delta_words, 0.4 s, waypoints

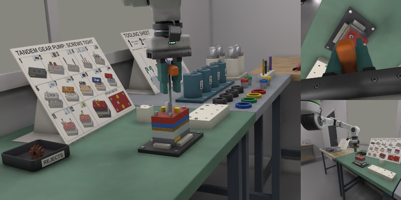R 37 170 906, -1 100 0, -95 -1 -31, 21. Base. Camera 1169, -1 21 98, 100 6 0

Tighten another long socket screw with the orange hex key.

R left 4 down 1 away 1 cw 52 close 21 B500500500
